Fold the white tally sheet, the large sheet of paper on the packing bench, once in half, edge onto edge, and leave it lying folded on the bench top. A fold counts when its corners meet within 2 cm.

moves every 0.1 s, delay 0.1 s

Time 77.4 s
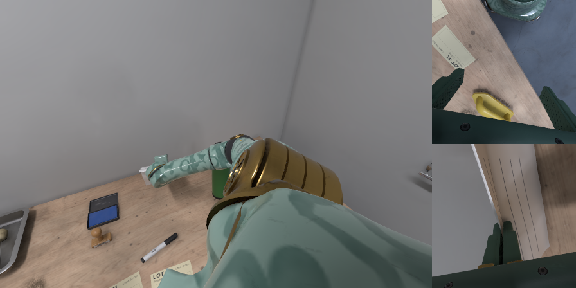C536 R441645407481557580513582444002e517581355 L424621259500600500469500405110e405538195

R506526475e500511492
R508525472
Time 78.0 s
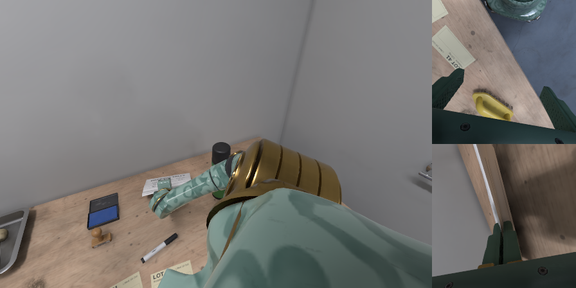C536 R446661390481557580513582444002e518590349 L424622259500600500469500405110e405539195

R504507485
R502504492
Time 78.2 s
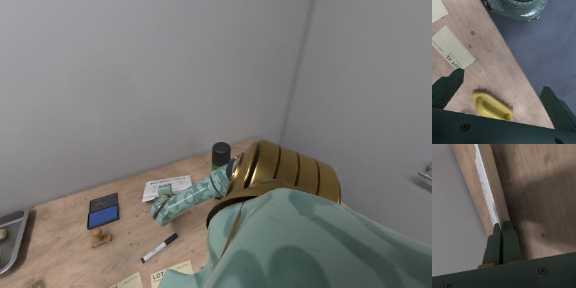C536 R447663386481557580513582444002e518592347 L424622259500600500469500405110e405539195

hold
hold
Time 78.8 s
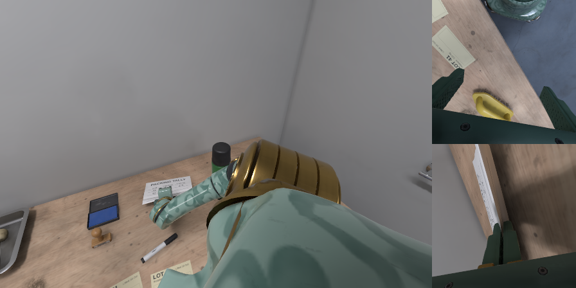C536 R447664384481557580513582444002e518593346 L424622259500600500469500405110e405539195

R501501497500500500508
R501500494
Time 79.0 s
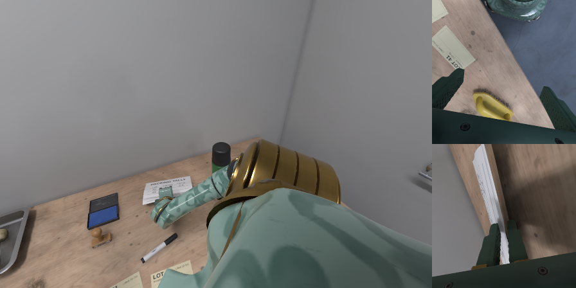C536 R447664384480557580513582444012e519593346 L424622259500600500469500405110e405539195

R502498491
R504495484
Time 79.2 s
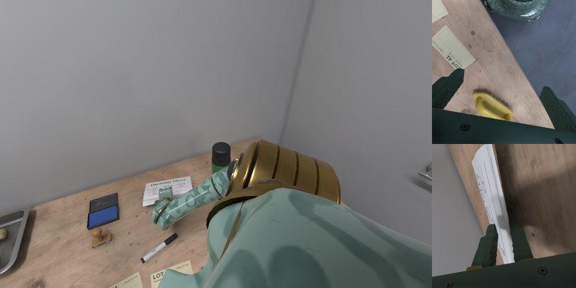C536 R447664383481557580513582444020e519593346 L424622259500600500469500405110e405539195

R505491478
R506485474497500499500
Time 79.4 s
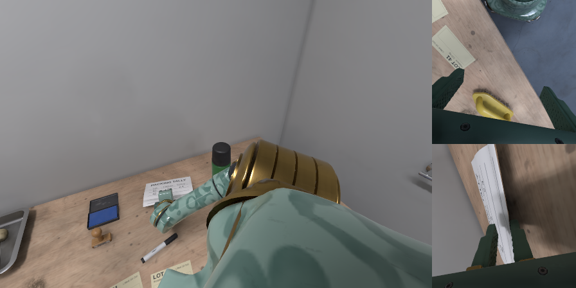C536 R448664380481557580513582444020e520594346 L424622259500600500469500405110e405539195

R506478474494500499530
R507470478490501498500e511483512
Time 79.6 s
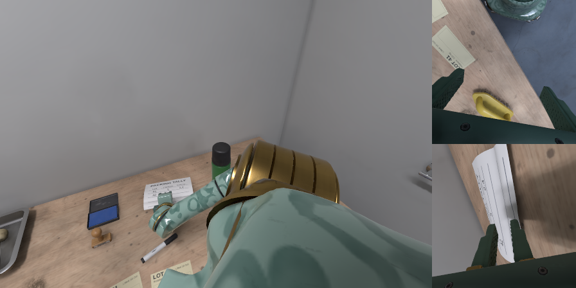C536 R449660374481559578514581443020e523593346 L424622259500600500469500405110e405539195

R510463485486502496540e510474518
R515458493484503493540e512465521
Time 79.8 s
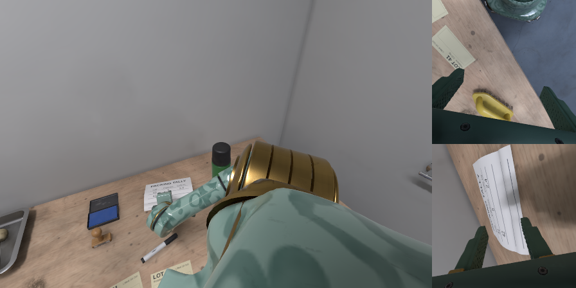C536 R451654369482565574515576437050e525590348 L424622259500600500469500405110e405539195

R521457499484504492536e512456523
R525459506484504491500e512448523
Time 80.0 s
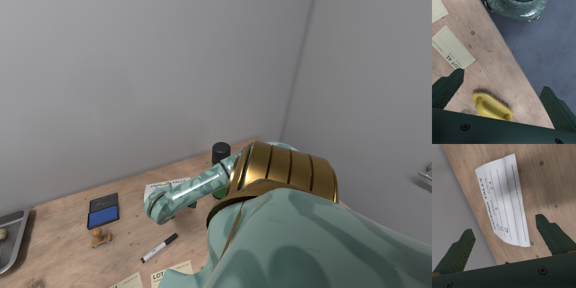C536 R454645367486574566517567428090e528583353 L424622259500600500469500405110e405539195

R525464511486504491500
R515478508492502494500
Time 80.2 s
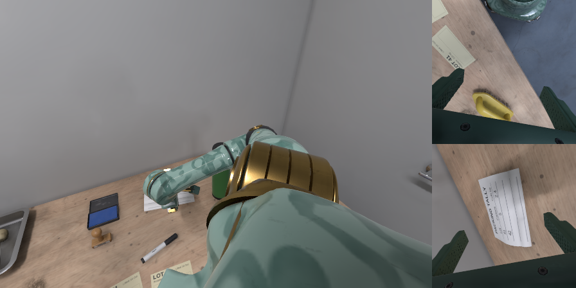C536 R460636368493582557519557420110e531571358 L424622259500600500469500405110e405539195

R505492503497501498500
hold
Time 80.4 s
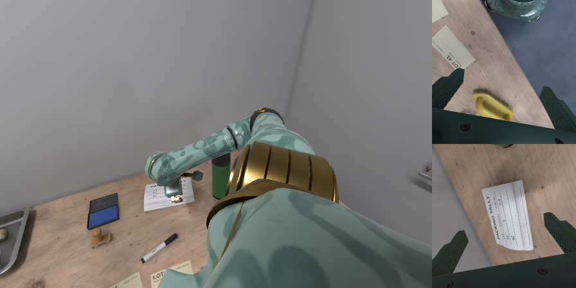C536 R464631370498586551521551416110e532563360 L424622259500600500469500405110e405539195

hold
hold
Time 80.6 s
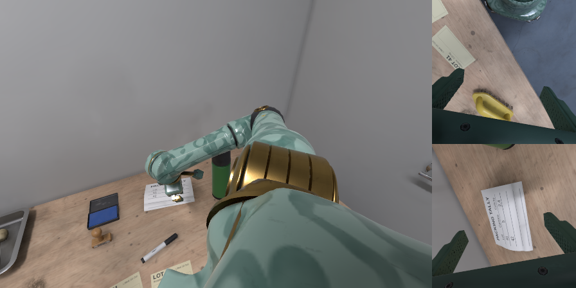C536 R464631370498586551520550416110e532562360 L424622259500600500469500405110e405539195

hold
hold
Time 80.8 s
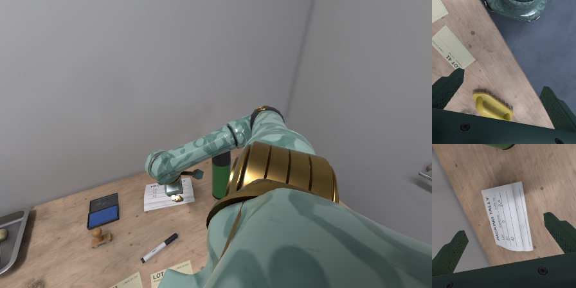C536 R464631370498586551520550416110e532563360 L424622259500600500469500405110e405539195

hold
hold
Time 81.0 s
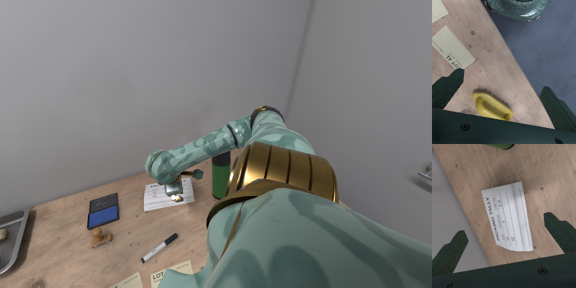C536 R464631370498586551520550416110e532563360 L424622259500600500469500405110e405539195

hold
hold
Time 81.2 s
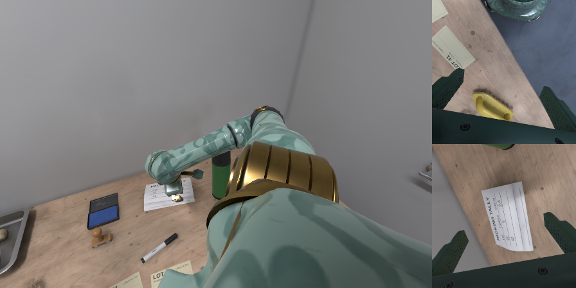C536 R464631370498586551520550416110e532563360 L424622259500600500469500405110e405539195

hold
hold
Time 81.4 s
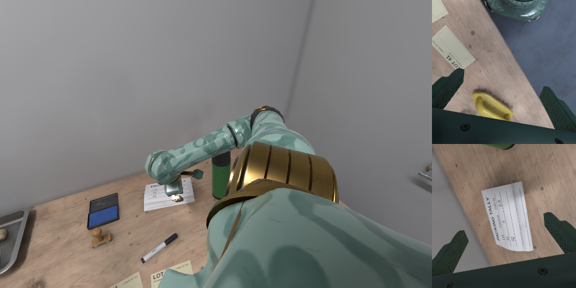C536 R464631370498586551520550416110e532563360 L424622259500600500469500405110e405539195

done
